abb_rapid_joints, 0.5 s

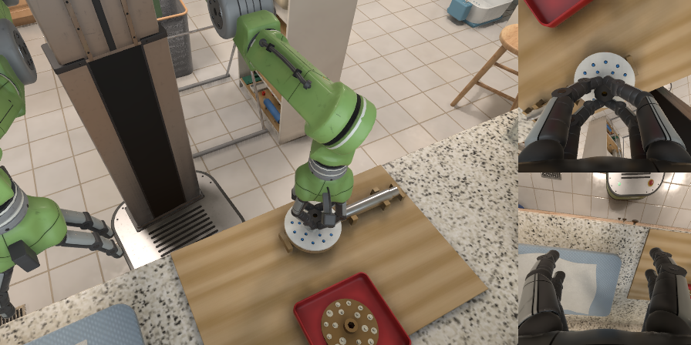R joints 9 -34 96 53 113 156 14, 441 -254 1043, 0 0 -100, 0 100 0, 126, tips 18 -74 147, 18 74 147, -18 74 147, -18 -74 147. L joints -7 -10 80 26 40 -118 99, 528 145 933, 0 0 -100, -61 -80 0, 0, tips 20 4 146, 18 -9 146, -18 -6 146, -18 7 146. Torso joints 793. Camera 759 -141 1531, -50 34 -80, 56 83 1
T_ROB_R: MoveAbsJ [8.9,-33.5,96.5,52.9,112.8,156.2,13.9], vmax, fine, tool0;
T_ROB_R: g_MoveTo 126.1;
T_ROB_R: Set_thumb [18.4,-73.9,146.7];
T_ROB_R: Set_index [18.4,73.7,146.7];
T_ROB_R: Set_middle [-18.4,73.7,146.7];
T_ROB_R: Set_ring [-18.4,-73.7,146.7];
T_ROB_L: MoveAbsJ [-6.8,-9.6,79.9,25.6,39.7,-118.2,99.4], vmax, fine, tool0;
T_ROB_L: g_MoveTo 0.0;
T_ROB_L: Set_thumb [19.8,4.2,145.9];
T_ROB_L: Set_index [18.4,-9.0,145.8];
T_ROB_L: Set_middle [-18.4,-5.6,146.3];
T_ROB_L: Set_ring [-18.4,6.9,146.2];
Set_torso [792.9];

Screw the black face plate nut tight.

T_ROB_R: MoveAbsJ [8.9,-33.7,96.4,52.9,113.3,155.6,14.4], vmax, fine, tool0;
T_ROB_R: Set_index [18.4,73.6,146.7];
T_ROB_R: Set_middle [-18.4,73.6,146.7];
T_ROB_R: Set_ring [-18.4,-73.6,146.7];
T_ROB_L: MoveAbsJ [-6.9,-8.4,71.6,36.4,42.9,-123.5,40.0], vmax, fine, tool0;
T_ROB_L: Set_thumb [18.2,-5.9,140.8];
T_ROB_L: Set_index [18.4,6.3,139.3];
T_ROB_L: Set_middle [-18.4,10.4,138.1];
T_ROB_L: Set_ring [-18.4,-8.8,138.5];
Set_torso [794.3];
